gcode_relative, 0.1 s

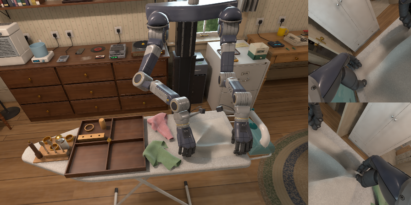R 651 -133 895, -3 -1 -100, 99 14 -3, 0, tips 16 43 122, 20 57 125, 4 56 125, -12 53 122, -28 55 109. L 651 97 895, 0 0 -100, -99 14 0, 45, tips 15 -16 125, 21 -76 126, 4 -76 125, -12 -78 122, -28 -79 109. Base. Camera 1173 -302 1649, -77 3 -64, 8 100 -5

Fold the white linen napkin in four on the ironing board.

T2 G91 G1 X-0.8 Y0.3 Z-2.1 A0.0 B0.0 C0.0 S45.7
